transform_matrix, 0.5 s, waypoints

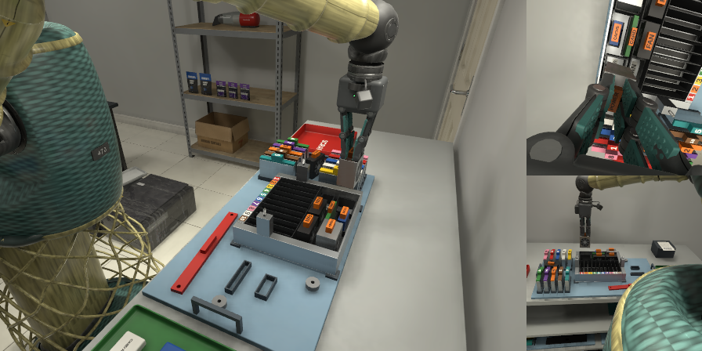R 810 38 1074, -1 0 -100, -97 26 0, 12. Base. Camera 784 -605 1372, -22 83 -51, 97 25 -1
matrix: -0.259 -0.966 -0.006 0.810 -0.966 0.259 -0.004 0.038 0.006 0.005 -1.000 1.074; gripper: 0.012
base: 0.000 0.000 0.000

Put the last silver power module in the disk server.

matrix: -0.190 -0.982 -0.006 0.811 -0.982 0.190 -0.002 0.036 0.003 0.005 -1.000 1.031; gripper: 0.000
